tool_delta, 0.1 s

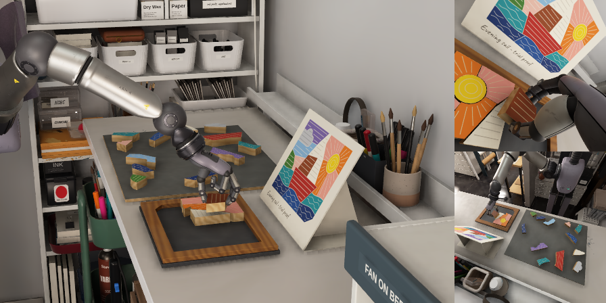R -21 604 1472, -1 100 0, 99 1 -12, 38, tips 13 14 104, 20 65 105, 6 64 105, -9 36 46. Base. Camera 675, 0 32 95, 100 0 0

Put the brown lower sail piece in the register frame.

R471487509500500472485t501511498i499493499m500495499r500500500 B500500500
